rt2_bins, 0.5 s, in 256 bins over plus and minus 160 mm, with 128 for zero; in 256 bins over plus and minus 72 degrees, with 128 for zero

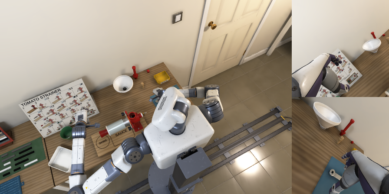R 517 -125 878, 0 0 -100, 100 -1 0, 71, tips 15 -12 123, 15 106 124, 6 43 74, -10 40 66, -21 39 59. L 479 402 1122, 37 -8 -93, -91 19 -37, 73, tips 15 -3 125, 24 -91 126, 6 -91 125, -10 -40 66, -22 -39 59. Base. Camera -215 212 2270, 48 -16 -86, -43 -90 -7

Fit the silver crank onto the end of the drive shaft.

0 128 128 128 128 128 128 0 128 128 128 134 128 129 128 174 168 128 128 128 128 128 128 128 128 128 128 128 128 61 128 128 128 128 128 128 128 128 128 128 128 128 128 128 128 128 128 128
